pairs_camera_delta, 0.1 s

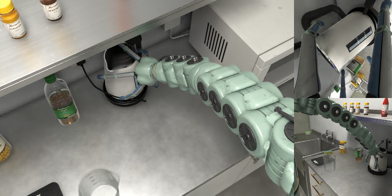R -84 -100 1149, -58 -8 81, -55 78 -32, 182, tips 0 -100 191, 137 -44 167, 59 81 191, -59 81 192, -137 -44 167. Camera 1080, -3 -52 -85

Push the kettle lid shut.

position x=+21 y=+12 z=-9 rotation rx=-0.2 ry=+0.2 rz=-0.2 thumb thumb_x=+0 thumb_y=+0 thumb_z=+0 index index_x=+1 index_y=-1 index_z=-1 middle middle_x=-1 middle_y=+0 middle_z=+0 ring ring_x=+0 ring_y=+0 ring_z=+0 little little_x=-3 little_y=-1 little_z=-3
